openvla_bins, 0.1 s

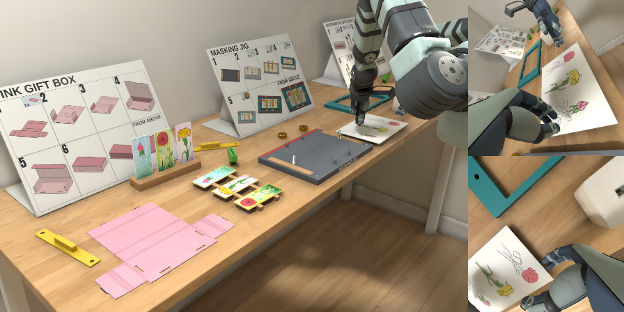R 568 -178 1455, -63 61 -48, 24 74 63, 57, tips 13 5 105, 20 74 106, 5 74 105, -8 34 55. L 389 -109 1312, 1 90 43, -22 42 -88, 4, tips 12 -31 105, 20 -48 105, 5 -48 105, -8 -34 55. Base. Camera 531, 0 -90 -43

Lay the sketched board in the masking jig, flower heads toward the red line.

128 128 129 128 128 128 181 128 128 128 128 128 128 128 128 128 128 128 128 129 131 130 128 128 128 13 128 128 128 128 128 128 128 128 128 128 128 128 128 128 128
